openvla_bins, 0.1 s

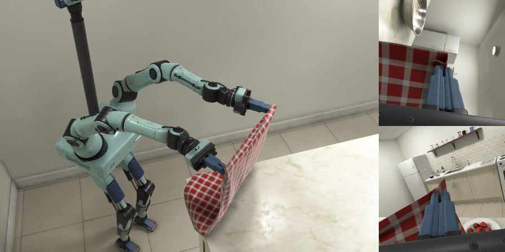R 102 134 1239, 66 40 -64, -72 60 -36, 2. L 293 -66 1499, 92 29 -25, 4 -72 -70, 2. Camera 2235, -4 -74 -67

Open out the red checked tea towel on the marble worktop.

121 112 118 123 132 125 1 121 112 118 126 131 124 1
